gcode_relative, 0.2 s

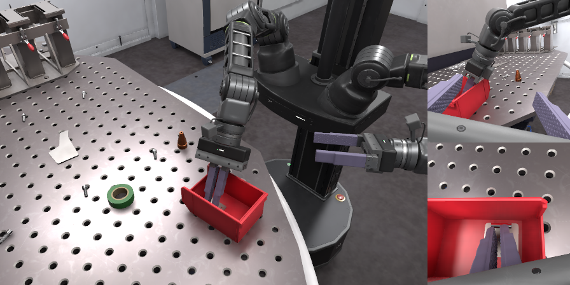R 711 187 974, 51 22 -83, 39 -92 0, 8. L 482 299 1083, 56 -82 -7, -79 -51 -35, 110. Camera 1053 567 1600, -51 -56 -65, -73 68 0

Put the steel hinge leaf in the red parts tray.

T1 G91 G1 X0.0 Y0.0 Z0.0 A0.0 B0.0 C0.0 S19.6
